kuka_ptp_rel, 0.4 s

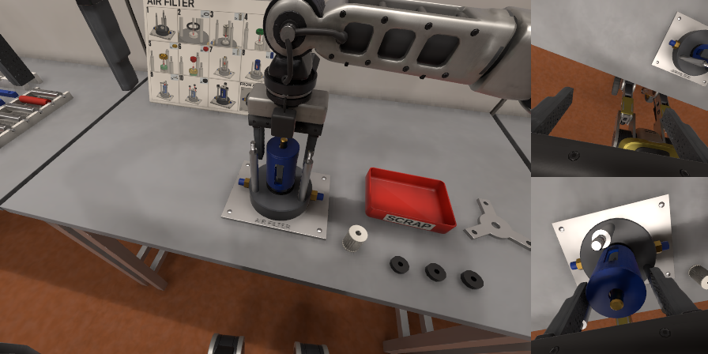R joints 93 15 -88 95 -86 93 -92, 412 -1 135, 0 0 -100, -14 -99 0, 74. L joints -16 134 43 114 -44 89 -134, 331 229 314, 0 0 -100, 0 -100 0, 110. Torso joints 405. Base. Head 5 50. Camera 117 7 424, 64 6 -77, 9 -100 0

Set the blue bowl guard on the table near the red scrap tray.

R: PTP_REL {A1 -0.02, A2 -0.51, A3 -0.05, A4 -0.75, A5 -0.06, A6 -0.01, A7 -0.27}
R: GRIP(65.0)
